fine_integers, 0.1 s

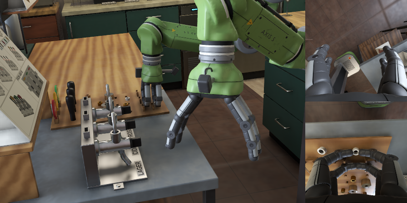R 445 -235 6, 10 0 -100, 0 100 0, 10, tips 19 -13 130, 18 13 130, -18 6 129, -18 -6 129. L 422 360 169, 11 16 -98, 84 -54 0, 126, tips 18 74 147, 18 -74 147, -18 -74 147, -18 74 147. Base. Camera 607 924 501, -13 -92 -38, -98 17 -7
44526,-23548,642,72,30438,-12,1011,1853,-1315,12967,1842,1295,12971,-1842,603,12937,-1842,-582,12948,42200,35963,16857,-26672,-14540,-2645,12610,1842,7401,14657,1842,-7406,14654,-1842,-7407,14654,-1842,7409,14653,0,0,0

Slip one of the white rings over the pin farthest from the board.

44525,-23521,1135,74,30425,-6,0,1854,-674,12683,1842,351,12506,-1842,-282,12453,-1842,314,12453,42213,35959,16855,-26674,-14542,-2649,12610,1842,7402,14656,1842,-7410,14652,-1842,-7410,14652,-1842,7410,14652,9,11,0
